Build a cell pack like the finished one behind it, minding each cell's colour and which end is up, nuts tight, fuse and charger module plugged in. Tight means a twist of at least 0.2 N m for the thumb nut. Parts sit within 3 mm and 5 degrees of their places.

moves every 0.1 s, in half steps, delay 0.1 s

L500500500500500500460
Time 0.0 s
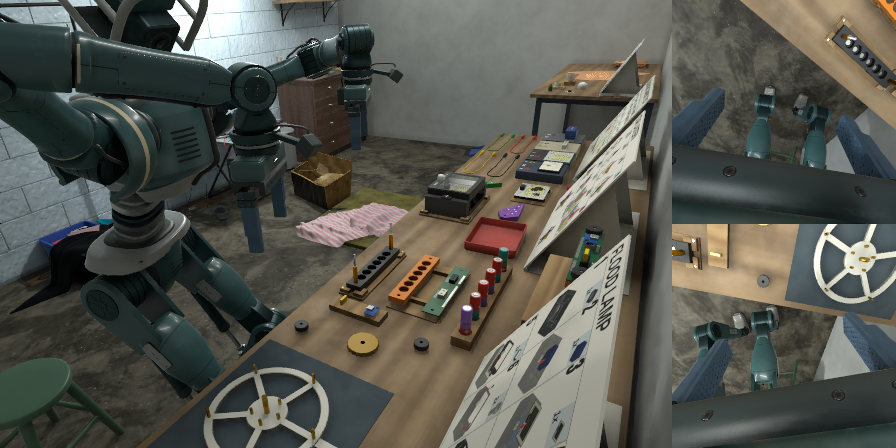C526 R470579404500600500482500402110e403507373 L511573501500600499482499402110e486533570

R502496509 L504502510500494500460
R505488524 L510506526500484500460
R511478546 L519512549500470500460
R515468566 L528516571500456500460
R520462578e542480527 L532520586500446500460
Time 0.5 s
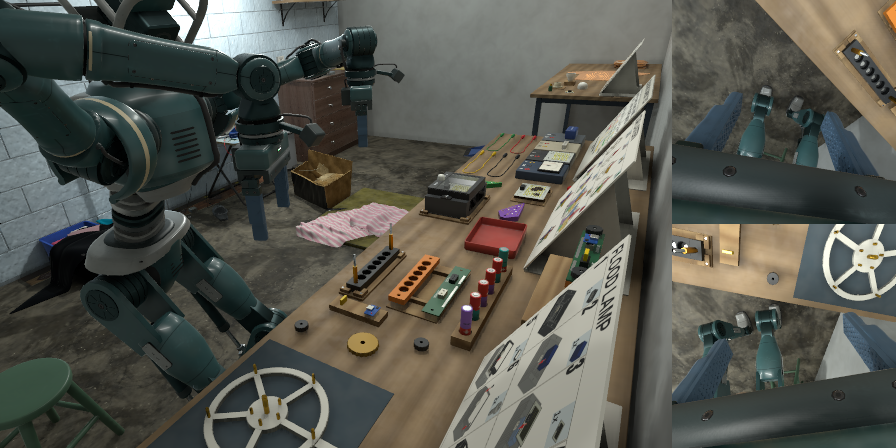C526 R471576410500600500482500402110e406504375 L514574508500600499498499400074e484534575

R522460579e551500516 L536522593500442500463
R518468566e548510509 L539522596500440500500
R512478548e535504509 L539522596500438500500
R507486526e518498508 L539522596500440500500
R502494511 L539522596500440500500
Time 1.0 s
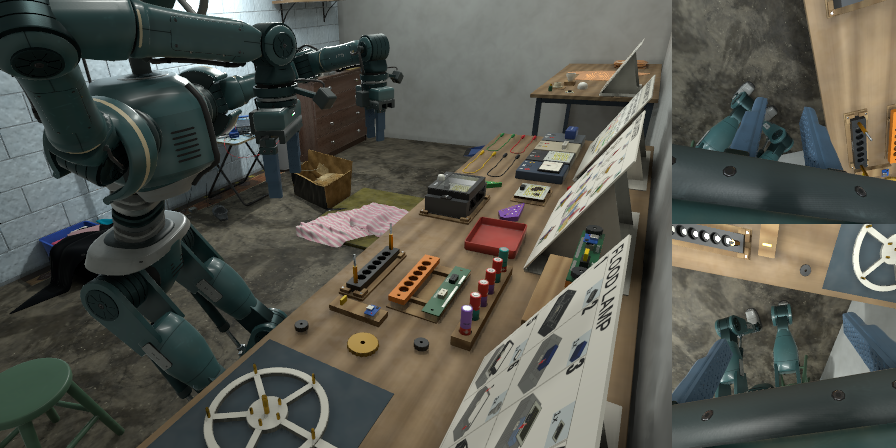C526 R475568427500600500482500402110e417502381 L524580533500600499551499414033e477538590

L536522596500440500500
L536522596502440499500
L539524596503440500500
L540522595500440500500
L540522595500440500500
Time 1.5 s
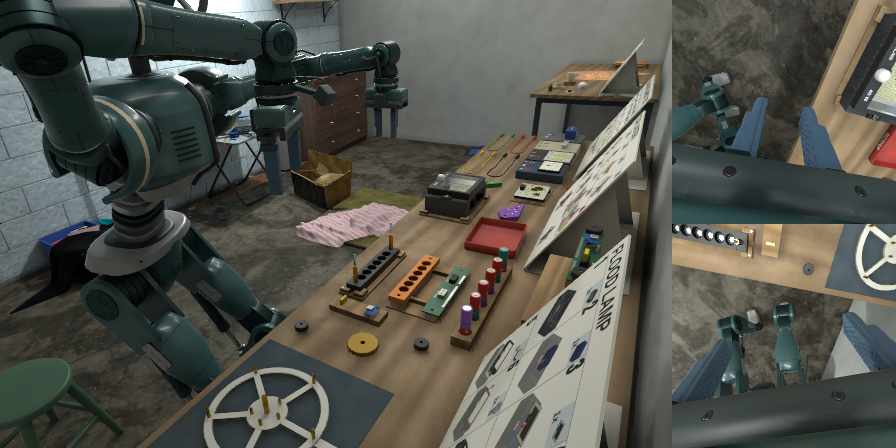C526 R475567428500600500482500402110e418502381 L534586559500600500589500454033e471542599

L538522595500440500500
L536522593502442499500e494502505
L534520587502444499500
L528514571502454499500
L521512551500468500500
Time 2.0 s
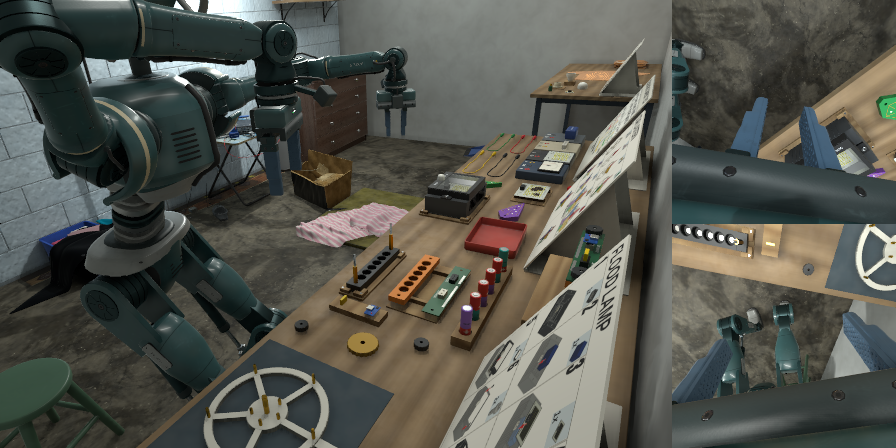C526 R475567428500600501482500402110e418502381 L543592584500600500600500506033e470544601

L511506528502482499500
L505502509
hold
hold
hold
B500500497
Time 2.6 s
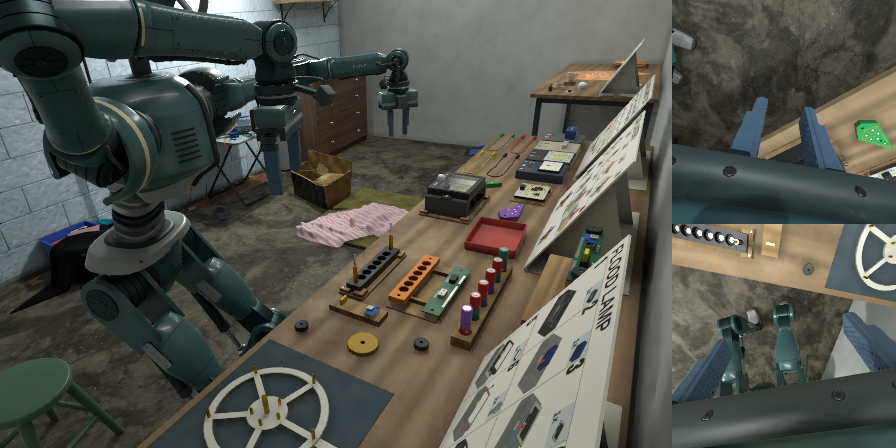C526 R475567428500600501482500402110e418502381 L545593589501600500599499517033e471544600

B502498488
B504497476
B505495464
B506494454
B508492444
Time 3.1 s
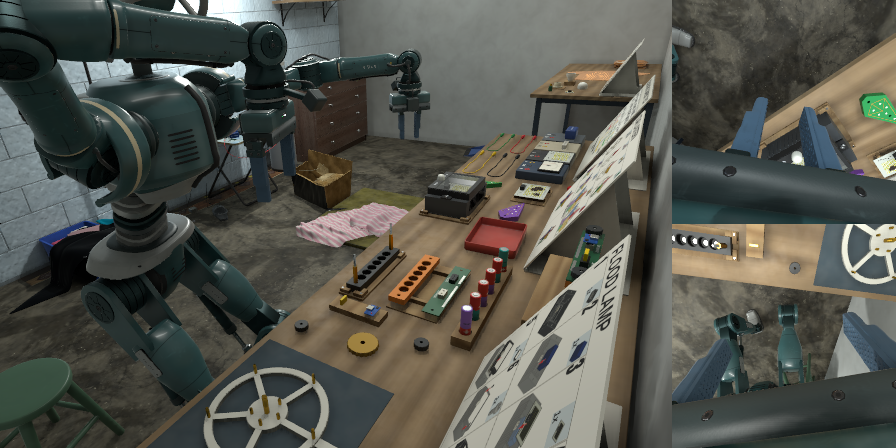C526 R471567420500600500474500403110e412502379 L554593575501600500600499509033e478544594

B509491436
B510490430
B510489424
B510489421
B510489420
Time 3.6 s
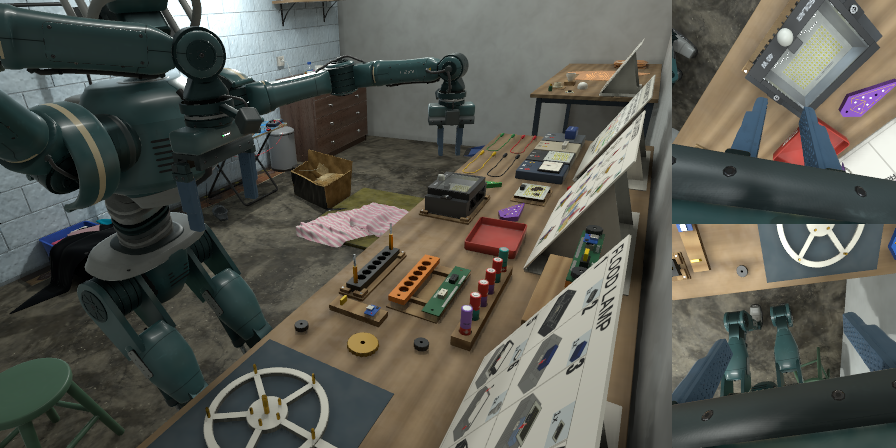C526 R453567396500600501451500413110e387502371 L572593525501600500599499484033e503544564

B511489422
B511489424
B510490429
B509491435
B507492443
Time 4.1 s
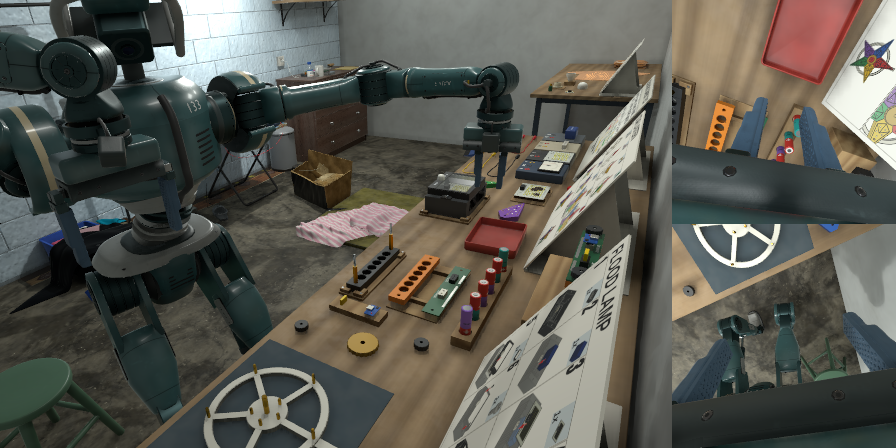C526 R428567375500600501429501430110e356502370 L578593466501600500590499457033e522544522

B506494452
B505495462
L501500502 B504497474
R500500500 B502498486
hold
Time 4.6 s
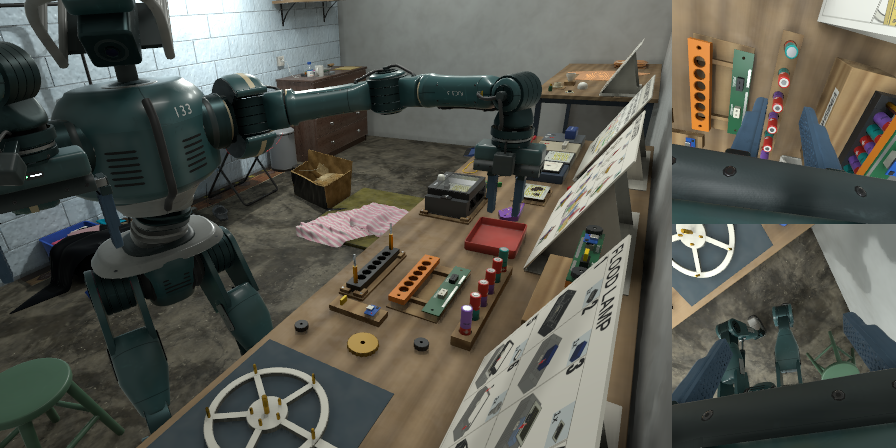C526 R412567368500600501419501441110e339502374 L574593436501600500583499444033e528544497

hold
hold
hold
hold
R516500512e515502492 L500516500
R532498525e528504486 L500536500
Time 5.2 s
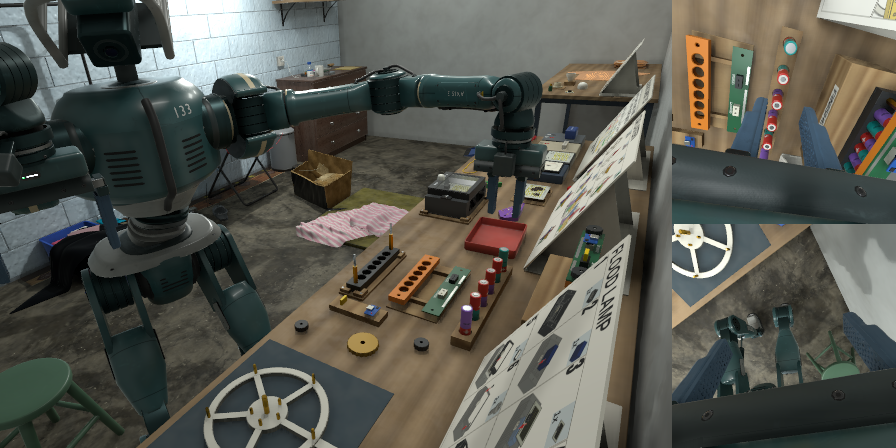C526 R412567368500600501419500441110e338502374 L574593436501600500583499444033e528544496

R538498528e534508484 L500562500
R532498525e532508485 L500578500
R519500515e519506491 L500578500
R508500506e507502496 L500570500
L499566498
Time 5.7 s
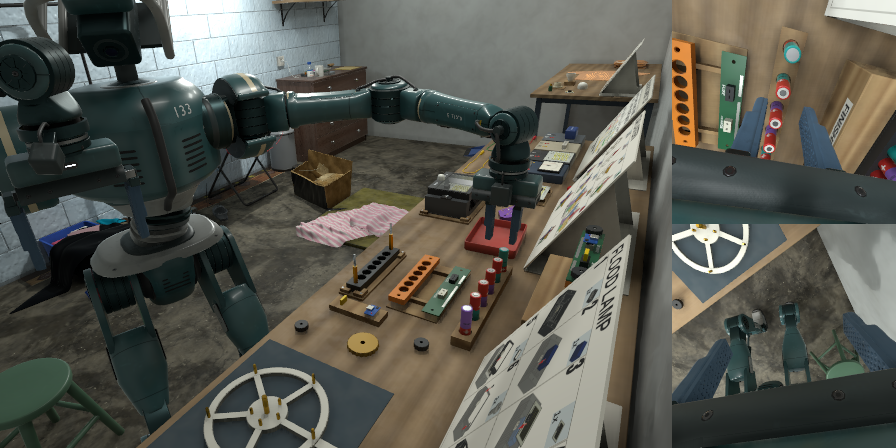C526 R419567374500600500419500441110e345504371 L574608436501600500583499444033e528550496

L500562500
L500552500
L500538500
L500518500
L502506499
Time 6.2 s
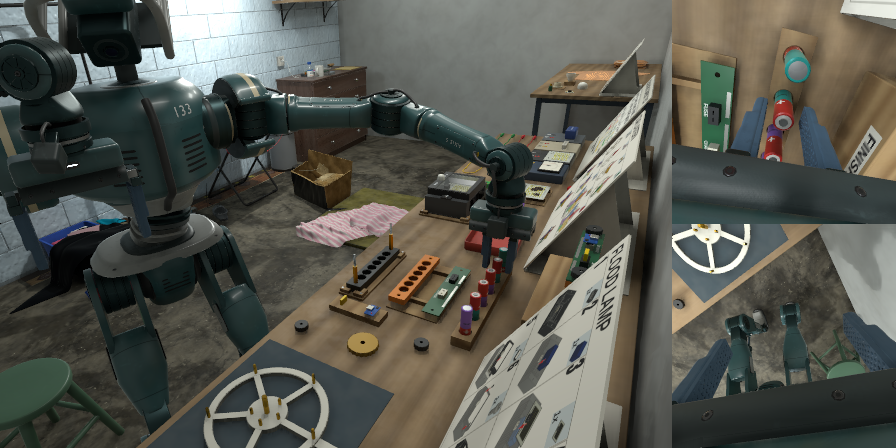C526 R420567374500600501419500441110e345504371 L574623436501600500583499444033e528555495

hold
L500500500
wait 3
L501498502
hold
hold
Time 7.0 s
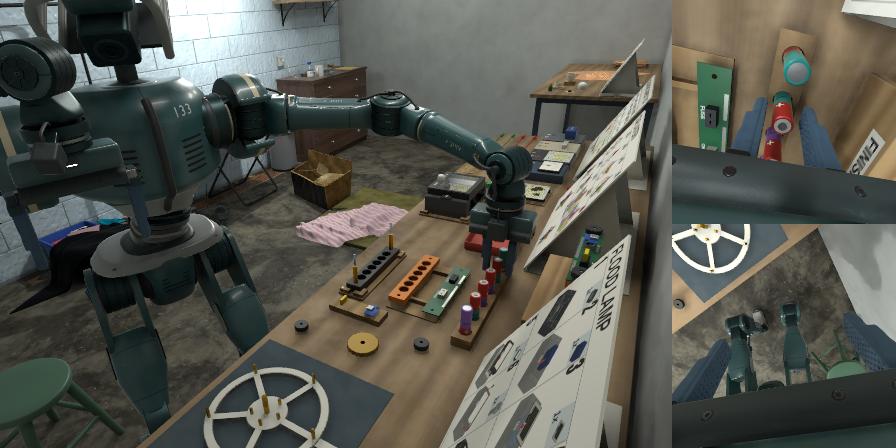C526 R420567374500600501419500441110e345504371 L574624436501600500583499444033e528556495

hold
L500500500500500500467
hold
hold
hold
hold
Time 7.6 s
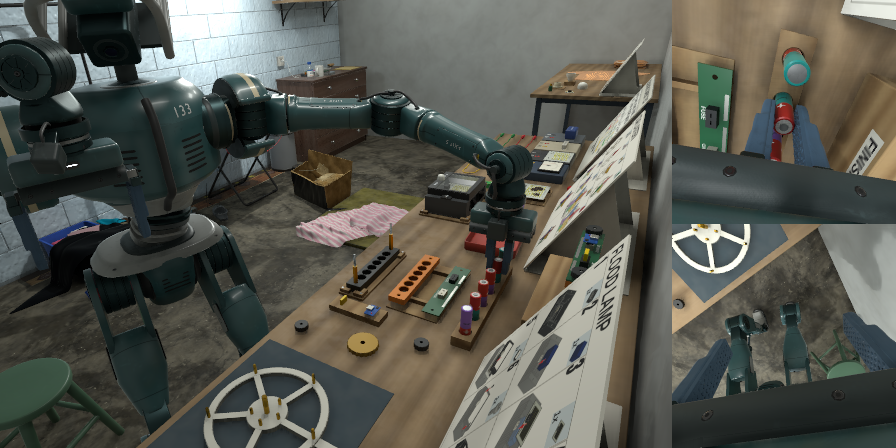C526 R420567374500600501419500441110e345504371 L574624436501600500583499444018e528556495

hold
L499490498
L499474498
L494452502
L487430506
L466432519
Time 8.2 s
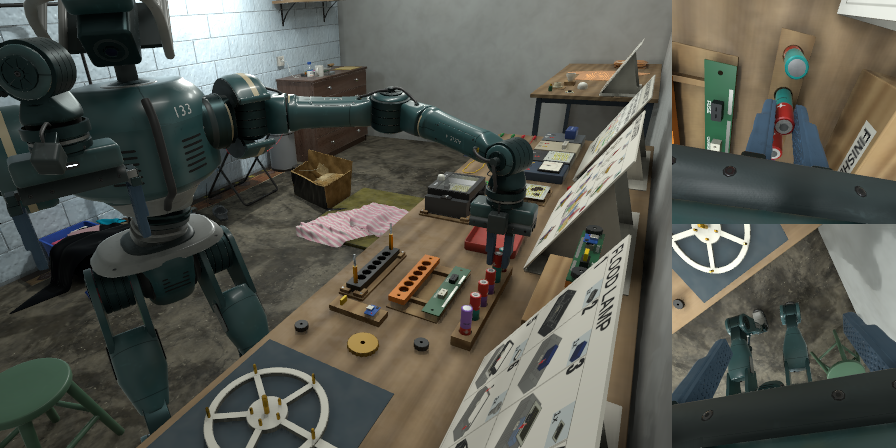C526 R420567374500600501419500441110e345504371 L574619436501600500583499444017e528554496

L439452537
L419474550
L408484556500500503500
L404488557
L404488557
